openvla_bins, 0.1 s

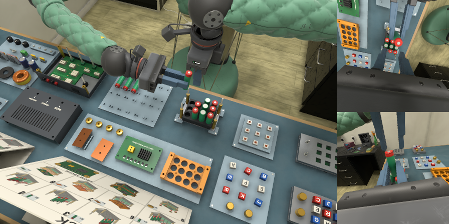R 47 -87 686, 96 29 -7, -27 77 -57, 17. L 83 -96 640, 1 52 85, 37 -79 48, 32. Base. Camera 698, -1 -52 -86

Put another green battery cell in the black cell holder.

132 130 126 131 139 128 0 128 128 128 128 128 128 74 128 128 128
